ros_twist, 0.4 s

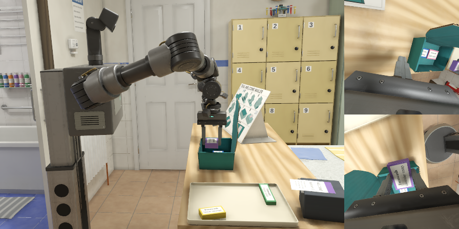R 519 -205 120, -1 0 -100, -98 20 1, 49. L 587 108 118, 13 -40 -91, -19 -91 37, 0. Base. Camera 318 -1365 472, 4 98 -20, 100 -5 -3

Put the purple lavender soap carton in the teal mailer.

right_twist: {linear: {x: 0.080, y: 0.274, z: -0.016}, angular: {x: 0.01, y: -0.02, z: -0.01}}
right_gripper: {position: 0.039}
left_twist: {linear: {x: 0.000, y: 0.000, z: 0.000}, angular: {x: 0.00, y: 0.00, z: 0.00}}
left_gripper: {position: 0.000}
cmd_vel: {linear: {x: 0.000, y: 0.000}, angular: {z: 0.000}}
